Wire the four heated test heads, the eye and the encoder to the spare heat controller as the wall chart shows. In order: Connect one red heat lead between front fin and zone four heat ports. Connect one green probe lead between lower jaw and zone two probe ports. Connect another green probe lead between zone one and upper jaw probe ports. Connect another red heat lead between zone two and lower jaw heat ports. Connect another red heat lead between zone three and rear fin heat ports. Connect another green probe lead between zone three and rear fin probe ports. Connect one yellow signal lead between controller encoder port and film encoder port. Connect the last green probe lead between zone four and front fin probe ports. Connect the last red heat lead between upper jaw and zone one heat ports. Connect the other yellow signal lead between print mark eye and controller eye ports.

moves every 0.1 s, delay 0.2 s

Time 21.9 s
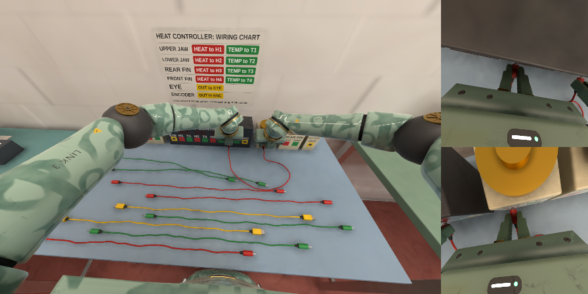C547 R551627366502591541600500493012e595548295 L510624371503592539600500493012e454551308

R501499502 L499500502502500500500
R500499498501500500500 L499500498501500500500
R500499497 L498500497
L498500497
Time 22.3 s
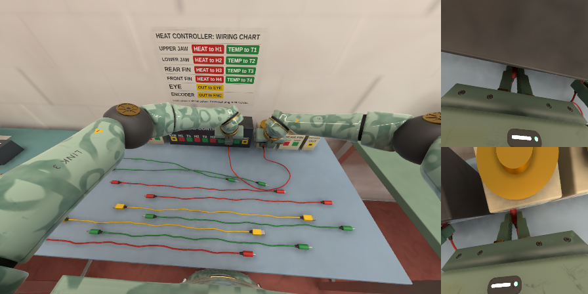C547 R551627365502591542600500494012e595547294 L510624369503592539600500493012e453550307

hold
hold
R500499498500500499511
hold
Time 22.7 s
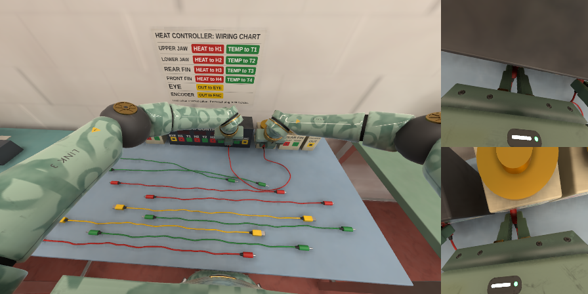C547 R551627364502591542600501494012e595547294 L510624369504592540600499492012e452550307

hold
hold
R500494498
R500486497
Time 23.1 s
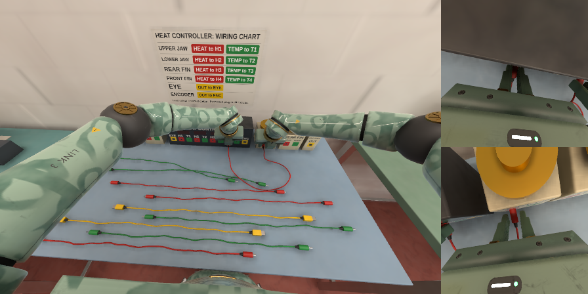C547 R551627364503591542600500494023e595547294 L510624369504592540600499492012e452550307

R501479491499503501500
R503474481497507502500
R507475471496511502500
R512481464495515502500
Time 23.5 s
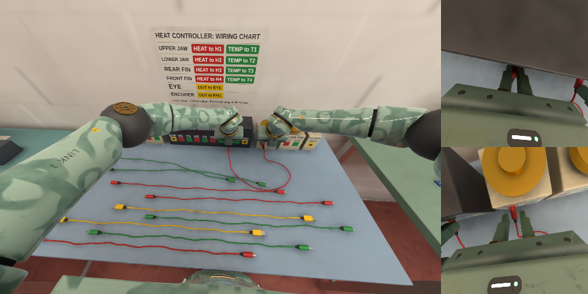C547 R551619360504591540599501489023e599541292 L510624369504592540600499492012e452550307

R515490459493518502500
R517497457493519503500
R518502457493518503500
R519507457493518503500
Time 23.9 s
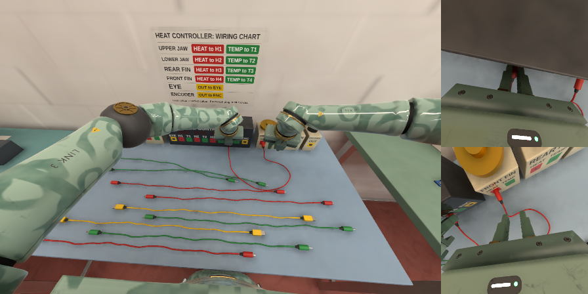C547 R557614344509595531594503465023e607536287 L510624369504592540600499492012e452550307

R518513459493519502500
R518518460493519502500
R515520465493516503500
R511520473495513502500
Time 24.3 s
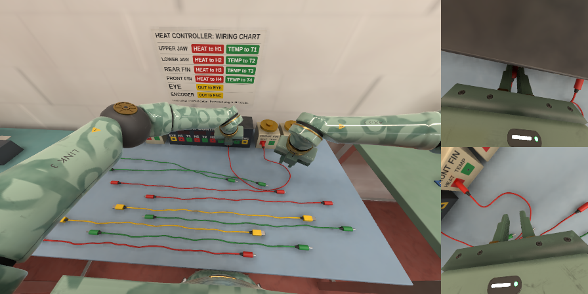C547 R565619327512597520581502441023e615538280 L510624369504592540600499492012e452550307

R506515483497509501500
R502506492498505500500
R500500498
R499499500500500500500
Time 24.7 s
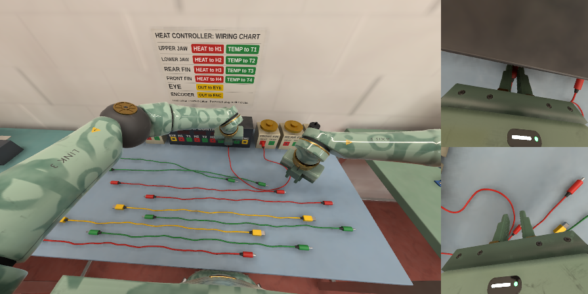C547 R568625319512598512571500430023e618542277 L510624369504592540600499492012e452550307

hold
R500506500
R500518502
R500524501
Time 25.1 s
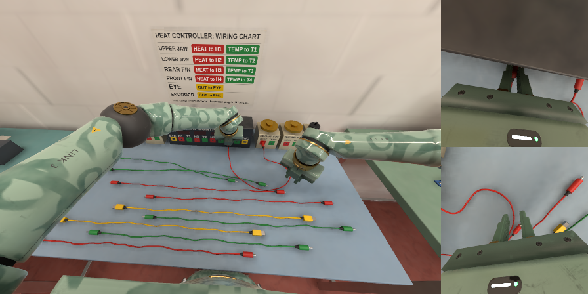C547 R569627320512598512572500430023e618542277 L510624369504591540600499492012e452550307

R500522500
R499516499
R499509499
R500503499
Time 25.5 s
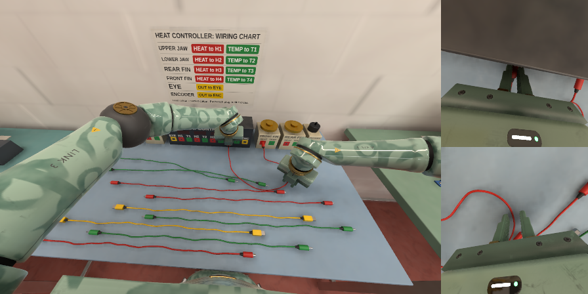C547 R568635320512599512572500430023e616548279 L510624369504592540600499492012e452550307

hold
R500501499500500500477
hold
hold
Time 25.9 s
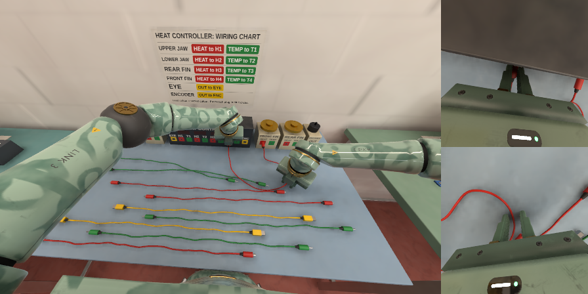C547 R569636320512598512571500430003e616548279 L510624370504591540600499492012e452550308

hold
R498494500
R497482500
R495467499
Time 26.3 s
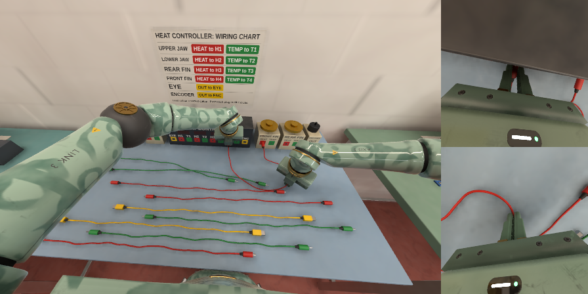C547 R568634320512598512572500430002e616548279 L510624369504591540600499492012e452550307

R494456499
R492450501
R492448503
R492449506
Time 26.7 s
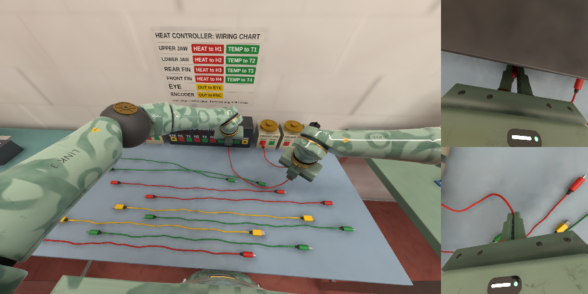C547 R566616321512598513572500430002e617539278 L510624370504592540600499492012e452550308

R492450510
R498458518500498500500
R507470527500495500500
R517490530500494500500
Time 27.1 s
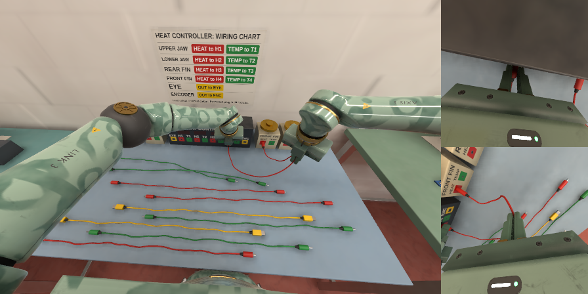C547 R564598326512598513572500431002e616528278 L510624369504591540600499492012e452550307

R525514526500493500500
R528532518501493500500
R527540511501493499500
R523544505501493499500
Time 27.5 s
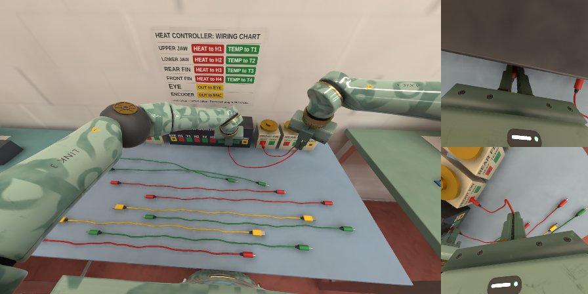C547 R575604337510599513580500440002e616530278 L510624369504592540600499492012e452550307

R520547501501493500500
R516547497501493500500
R513546494501494500500
R509539494500495500500
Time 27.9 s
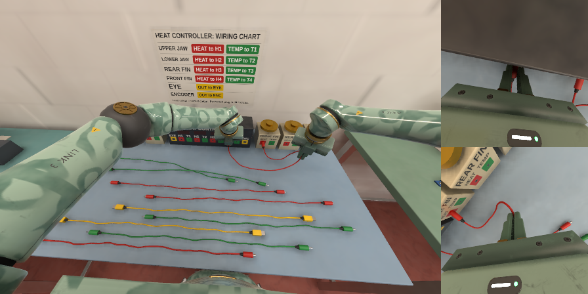C547 R583624338509599515585500448002e618540277 L510624369504592540600499492012e452550307

R505530494500496500500
R502519496501497500500
R501508497
hold
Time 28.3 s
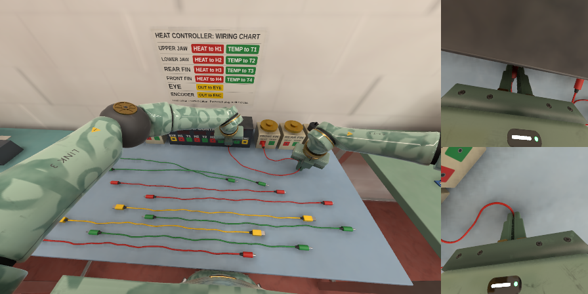C547 R585635336508599515588500452002e619547276 L510624369504592540600499492012e452550307

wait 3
R499499499
R498498499
hold
hold
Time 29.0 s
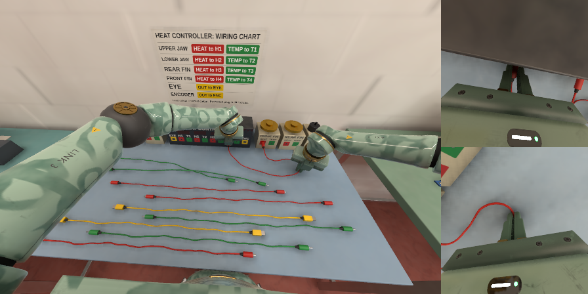C547 R585635336508598516588500453002e619547276 L510624369504592540600499492012e452550307

hold
R500499499500500500521 L499500497499499501511
hold
hold
hold
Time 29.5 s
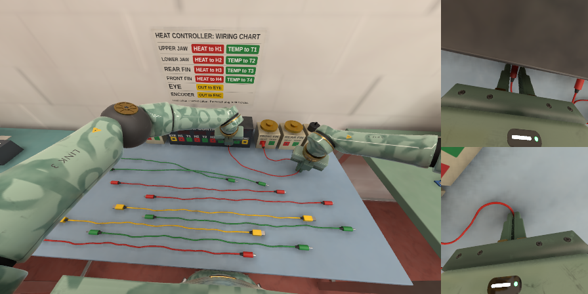C547 R585635336508598515588500453023e619547276 L510624369503592540600500493023e453550308

R500495499 L499495499
R499487498 L500486498
R499481496500502500500 L496477495500499500500e488487503
R501482494500507499500 L488472489500495500500
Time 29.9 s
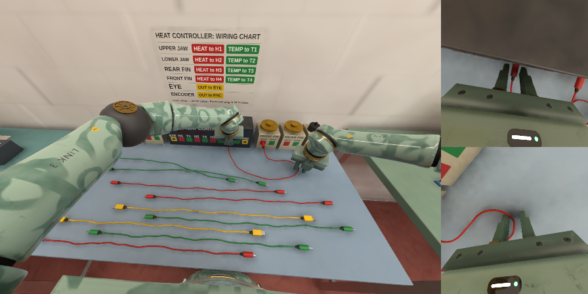C547 R585632336508598516588500452023e619546276 L509620368502592539600500493023e452548308

R501485494501511498507 L479474486500490500507
R500487495501514497500 L471479485500485500500
R500487495501516497500 L466485484500482500500
R500488494501516497500 L463490485500481500500
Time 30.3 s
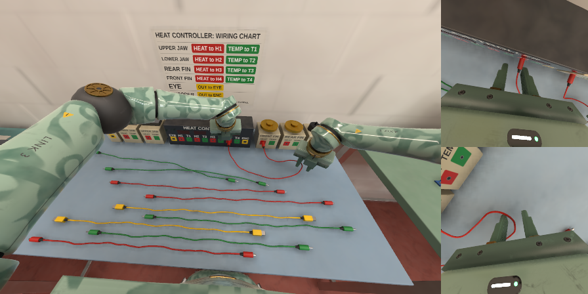C547 R585626334513598515580499440030e621542275 L501611363497592540600500507030e442539309

R500488493501516497500 L462494486499480501500
R500489492501516496500 L461496485499480501500
R500489492501516496500 L461497485500480501500
R500489492501516497500 L461498486500480501500
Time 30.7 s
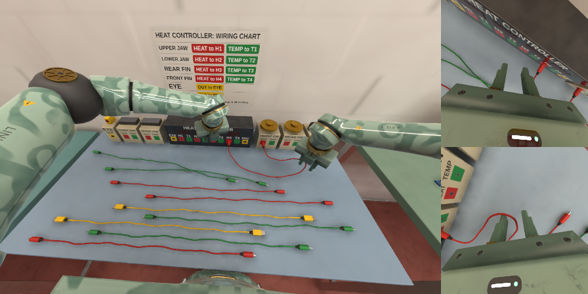C547 R585620330522597512561496421030e620540275 L483608356485591537593500538030e431534308

R500490491501516497500 L461499486500481500500
R500491490501516497500 L461501486500481500500
R499491489501516497500 L461502486499481501500
R498492489501516497500 L460503486499480501500
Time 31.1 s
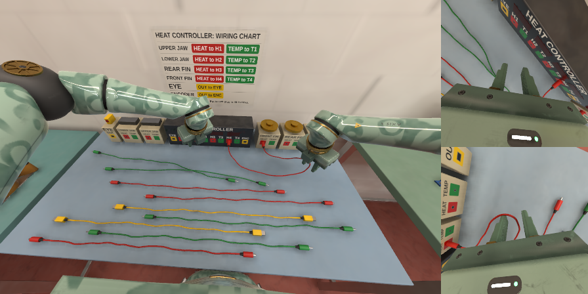C547 R585617327528596508543495410031e619538276 L469608351476591533580500560030e421531306

R498494488501516497500 L461503486500480501500
R498496487501516497500 L461504486500481501500
R498498487501515497500 L462505487500481501500
R498501487501515497500 L462506487500481501500
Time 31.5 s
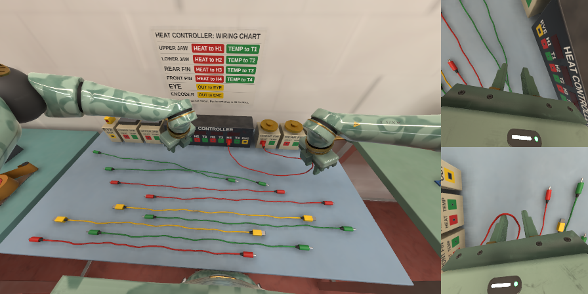C547 R584614322534594502517496402031e618537277 L450609344466591524557500582030e411531302

R499505487501516497500 L462507486500481501500
R499507488501517496500 L463508486500480501500
R499509490501516496500 L464509486500481500500e478511488
R499510492501516497500 L464511486500481500500e478511487
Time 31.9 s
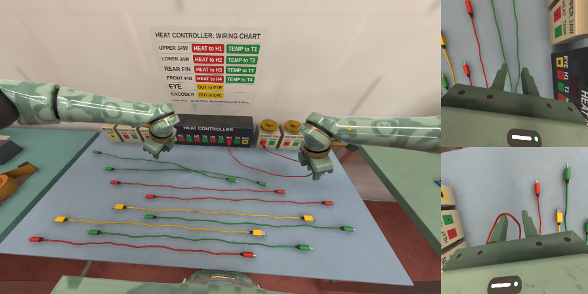C547 R584616317539592495493498400031e617538279 L434613339460591513531500595030e401533298

R500510492501515497500 L467512487500482501500
R500508494501512498500 L475511490500486501500
R501506496501508499500 L484508493500491501500
R501502497500504499500 L493504496
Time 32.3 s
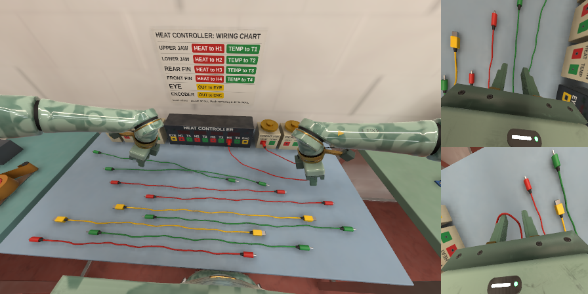C547 R583620315540591489474500403031e615542281 L422618334458591503508500600030e394537293

L499500498500499500500
L501499499
hold
hold
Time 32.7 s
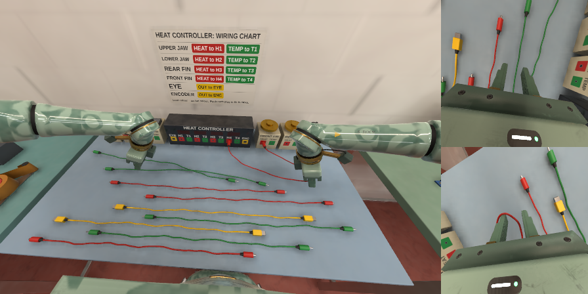C547 R583620314541591488472500404031e614542281 L421618333458591503506500600030e393537292

B500501500
B500507500
B501518500
R499499499 B502531500
B502542500
